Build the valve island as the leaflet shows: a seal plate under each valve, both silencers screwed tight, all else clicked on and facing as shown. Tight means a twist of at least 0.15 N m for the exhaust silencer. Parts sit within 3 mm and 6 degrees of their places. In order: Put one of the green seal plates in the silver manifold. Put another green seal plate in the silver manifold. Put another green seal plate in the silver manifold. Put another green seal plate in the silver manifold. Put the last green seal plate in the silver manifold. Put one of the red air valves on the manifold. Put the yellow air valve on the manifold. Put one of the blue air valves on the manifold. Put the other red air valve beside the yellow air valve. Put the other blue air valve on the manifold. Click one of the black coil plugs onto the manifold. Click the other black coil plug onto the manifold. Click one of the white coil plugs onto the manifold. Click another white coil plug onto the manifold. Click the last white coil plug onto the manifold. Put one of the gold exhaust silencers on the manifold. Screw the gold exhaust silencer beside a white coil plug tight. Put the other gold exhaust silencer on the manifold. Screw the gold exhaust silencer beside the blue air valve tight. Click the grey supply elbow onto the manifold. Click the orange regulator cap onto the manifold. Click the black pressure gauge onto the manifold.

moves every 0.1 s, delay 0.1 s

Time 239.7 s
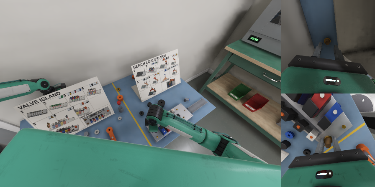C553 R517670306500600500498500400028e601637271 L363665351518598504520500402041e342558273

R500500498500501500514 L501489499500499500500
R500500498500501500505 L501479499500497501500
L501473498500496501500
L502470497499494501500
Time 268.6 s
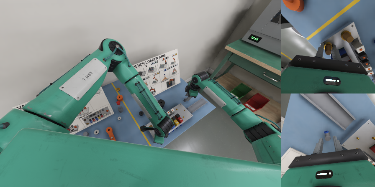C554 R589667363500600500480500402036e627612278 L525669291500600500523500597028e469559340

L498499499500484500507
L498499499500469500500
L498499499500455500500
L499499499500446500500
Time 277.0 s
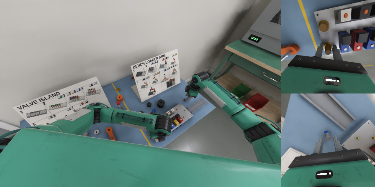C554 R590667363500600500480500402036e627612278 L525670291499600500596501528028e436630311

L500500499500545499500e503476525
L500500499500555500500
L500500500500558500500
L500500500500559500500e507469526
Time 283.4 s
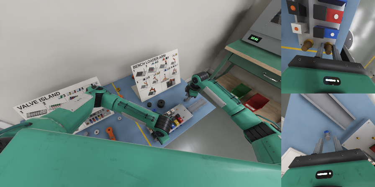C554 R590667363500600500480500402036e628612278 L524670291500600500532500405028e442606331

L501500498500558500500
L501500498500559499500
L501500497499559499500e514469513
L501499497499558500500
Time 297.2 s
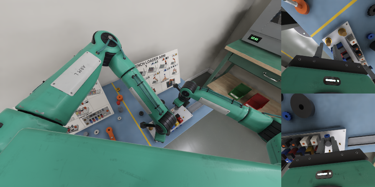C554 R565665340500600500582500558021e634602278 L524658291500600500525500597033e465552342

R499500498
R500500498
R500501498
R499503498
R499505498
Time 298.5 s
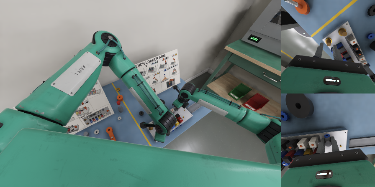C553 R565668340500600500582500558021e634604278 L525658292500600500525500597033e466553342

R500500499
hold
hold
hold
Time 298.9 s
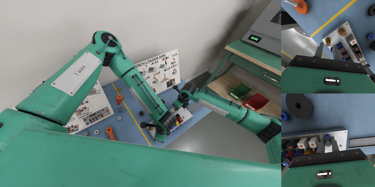C554 R565668340500600500582500558021e634604278 L525658291500600500525500597033e465552342

hold
hold
R500499498
R500498498
hold
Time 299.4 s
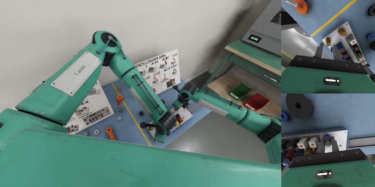C554 R565668339500600500582500558021e634604277 L525658291500600500525500597033e465552341

hold
R500499498500500500514 L499495501500495500500
R500499498500500500505 L498491505500488500500
R499498499 L496486512500478500500
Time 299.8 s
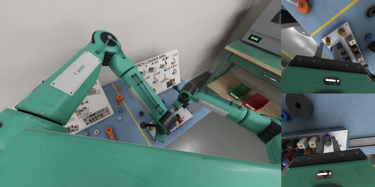C554 R565668339500600500582500558034e634604277 L524656292500600500517500599033e464552342

L495482516500470500500
R499498500 L495482518500468500500
R499496499 L496486515500472500500
R499488499 L497497510501481500500
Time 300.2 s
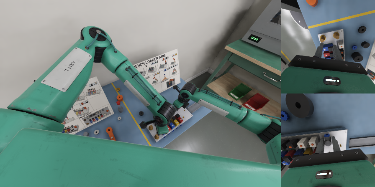C554 R565668339500600500582500558026e634603277 L523649299500600500474500597033e455549344

R499477499 L498508504501489500500
R499466500 L499511501
R499460500 L499508500
R499465499 L499504499
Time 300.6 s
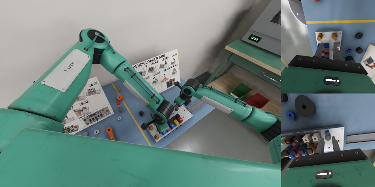C554 R565655339500600500582500558026e636599279 L523653301500600500465500594033e454552344

R499476499
R499492499
R499505499
R499510499
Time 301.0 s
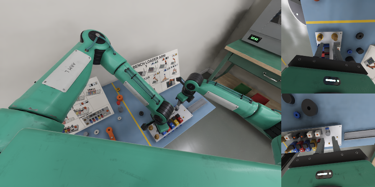C554 R565651339500600500582500558026e636598279 L523653301500600500465500594033e455552344

R499508499
R499504498
hold
hold
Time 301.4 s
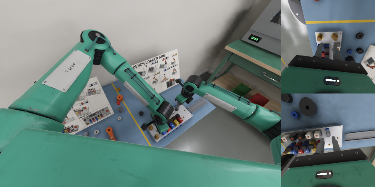C554 R565653339500600500582500558026e636599279 L523653301500600500465500594033e455552344

hold
B502498500
B507491500
B515481500
B523472501
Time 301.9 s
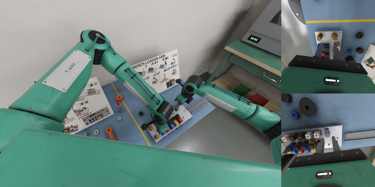C553 R566653340500600500582500558026e639599281 L523653301500600501465500594033e458553346

B530464501
R502501501 L502500501 B536457500
B539453500
B541451501
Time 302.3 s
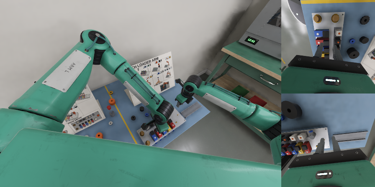C553 R566653340500600500582500558026e639599281 L523653301500600500465500594033e458552346

B541450501
B540452501
B536456500
B532462500
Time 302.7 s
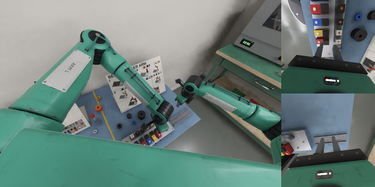C554 R565653339500600500582500558026e638599280 L522653301499600500465500594033e456552345

B526469500
B518478501
B509488500
hold
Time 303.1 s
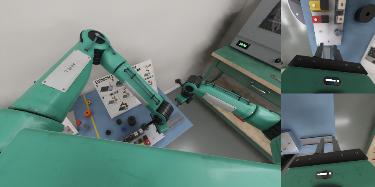C554 R564653339500600500582500558026e635598278 L522653300499600500465500594033e453552343

hold
hold
hold
hold
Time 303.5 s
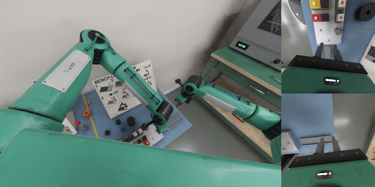C553 R565653339500600500582500558026e637599279 L523653301500600500465499594033e455552344

hold
hold
hold
L493493506500492500510
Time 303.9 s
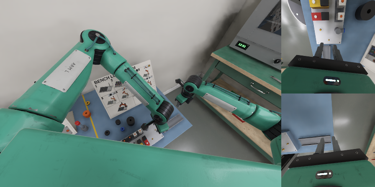C554 R565653339500600500582500558026e636599279 L523653301500600500465500594033e455552344

L486486514500482500500
L474477524500469499500
L465470530500459499500
L460465535499453499500e437478497
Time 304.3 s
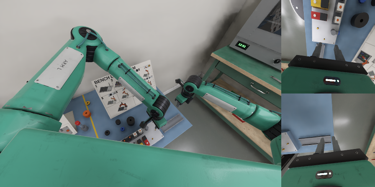C554 R565653339500600500582500558026e636599279 L515646309500600500436500577043e437547345

R499499499 L459463537499450500500e434476493
L459464538499449500500e436478488
L459466538499449500500e440481484
L459466538499450501500e445481481
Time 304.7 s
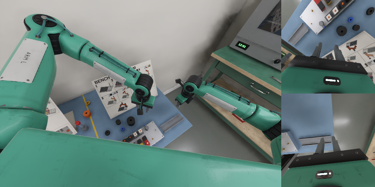C554 R566653339500600500582500558026e636599279 L498631325502600499401502513043e411538340

L458465539499450501500e451482478
L459468538500449501500e457486478
L461471536500449501500e462487478
L462474534500450501500e470490480
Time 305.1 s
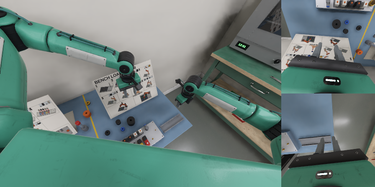C554 R566653339500600500582500558026e636599279 L481617342502600499419501441043e391531330

L463476534499450501500e474491481
L464479533499449501500e479494484
L465483532500449501500e483495486
L466487531500450501500e487496489
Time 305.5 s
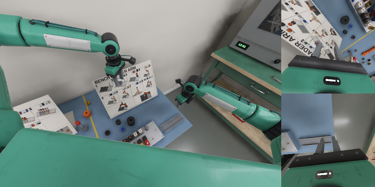C554 R566653339500600500582500558026e637599279 L465607356502600499482499402043e380527322

L468490531500450501500e490497491
L469494529500450501500e493500494
L468497528500449501500e494500495
L468500527500449501500e495500496
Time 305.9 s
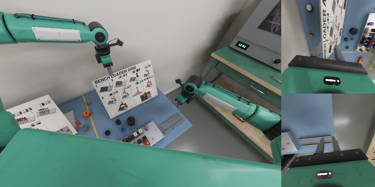C554 R566653339500600500582500558026e637598279 L451604370501600499553499415043e375526318

L469504527500449501500e498502499
L471513526500450500500
L472524526500451500500e498519505
L473537524500455501500e500525508
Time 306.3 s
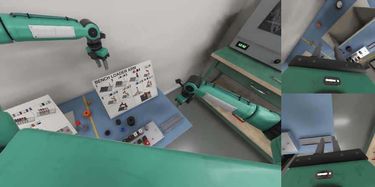C554 R566653339500600500582500558026e637599279 L438608382501600499597499475043e374530318

L476546520500461501500e504523510
L483547514501471501500e507520511
L490541510501481500500e505523509
L494536505501488500500e503526507
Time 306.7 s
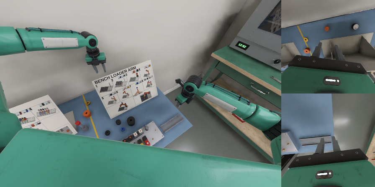C554 R566653339500600500582500558026e637599278 L429627390500600499596500526043e375540321

L496532503501492500500e503524506
L497530502501494500500e506518507
L497530502501495500500
L498532501500496500500
